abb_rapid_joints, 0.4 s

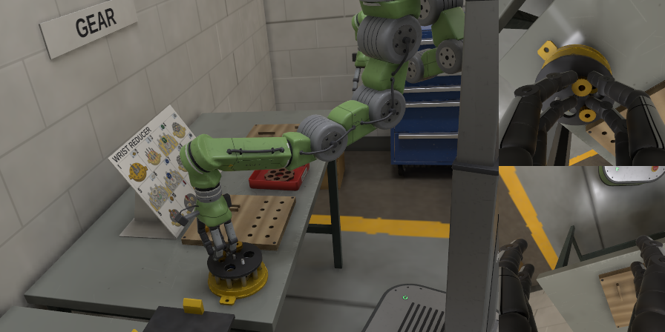R joints 31 -37 93 63 105 165 -16, 376 -372 144, 0 0 -100, 0 100 0, 126, tips 18 -74 147, 18 74 147, -18 74 147, -18 -74 147. L joints 59 13 53 40 131 134 -132, 342 637 80, 1 0 -100, 92 -39 0, 11, tips 18 14 147, 18 -13 146, -18 -13 146, -18 13 147. Torso joints 766. Base. Camera -330 1333 761, 55 -71 -44, -82 -56 -14
T_ROB_R: MoveAbsJ [30.8,-37.3,93.0,62.6,104.9,165.0,-15.9], vmax, fine, tool0;
T_ROB_R: g_MoveTo 126.1;
T_ROB_R: Set_thumb [18.4,-73.8,146.7];
T_ROB_R: Set_index [18.4,73.7,146.7];
T_ROB_R: Set_middle [-18.4,73.7,146.7];
T_ROB_R: Set_ring [-18.4,-73.7,146.7];
T_ROB_L: MoveAbsJ [59.4,12.7,53.2,40.3,130.6,133.9,-131.7], vmax, fine, tool0;
T_ROB_L: g_MoveTo 10.8;
T_ROB_L: Set_thumb [18.2,13.8,146.9];
T_ROB_L: Set_index [18.4,-13.0,146.5];
T_ROB_L: Set_middle [-18.4,-13.4,146.4];
T_ROB_L: Set_ring [-18.4,13.1,146.7];
Set_torso [765.7];
Set_base [0.0,0.0,0.0];

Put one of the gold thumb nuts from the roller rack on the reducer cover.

T_ROB_R: MoveAbsJ [30.7,-37.3,93.0,62.6,104.8,165.0,-15.9], vmax, fine, tool0;
T_ROB_L: MoveAbsJ [59.1,15.2,44.9,48.6,126.9,138.7,-82.4], vmax, fine, tool0;
T_ROB_L: g_MoveTo 14.6;
T_ROB_L: Set_thumb [18.0,14.9,147.0];
T_ROB_L: Set_index [18.4,-16.0,146.5];
T_ROB_L: Set_middle [-18.4,-15.4,146.4];
T_ROB_L: Set_ring [-18.4,15.2,147.0];
Set_base [0.0,0.1,0.0];
